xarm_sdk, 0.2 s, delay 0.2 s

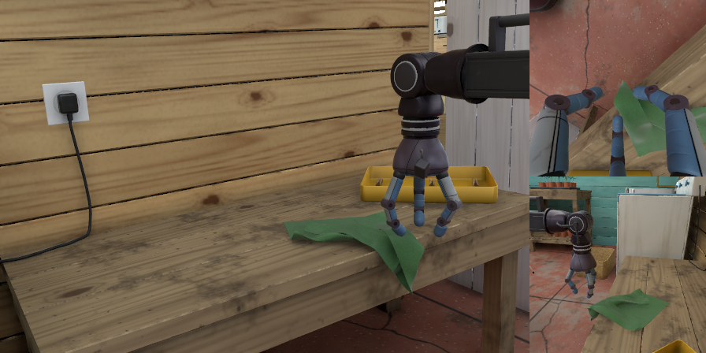R 509 478 477, 0 1 -100, 53 85 0, 52, tips 0 -34 147, 30 17 147, -29 17 146. Camera -368 528 762, 95 23 -22, 22 -97 -6
arm.set_servo_cartesian([509.0, 478.5, 476.5, 179.7, -0.2, 148.2])
arm.set_gripper_position(311)
arm.move_thumb(0.0, -33.7, 146.7)
arm.move_index(30.0, 17.0, 146.6)
arm.move_middle(-29.4, 17.0, 146.3)

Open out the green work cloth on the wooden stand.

arm.set_servo_cartesian([564.8, 556.7, 476.6, 182.8, -0.3, 145.4])
arm.set_gripper_position(313)
arm.move_thumb(0.0, -34.5, 146.8)
arm.move_index(29.9, 17.0, 146.6)
arm.move_middle(-29.1, 17.0, 146.3)
